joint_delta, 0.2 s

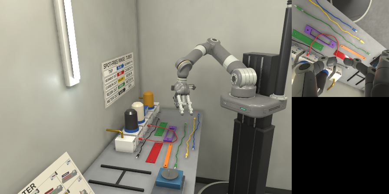R joints 111 65 95 136 -98 85 -73, 365 -232 1056, 10 -4 -99, 29 96 -1, 17, tips 0 -21 158, 30 122 159, 0 19 160, -30 125 157. Torso joints 865. Base. Camera 1242 832 1570, -49 -82 -30, -85 52 -3

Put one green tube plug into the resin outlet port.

R502500501501500500499500t500500500i500504497m500500500r500499500 B500500437
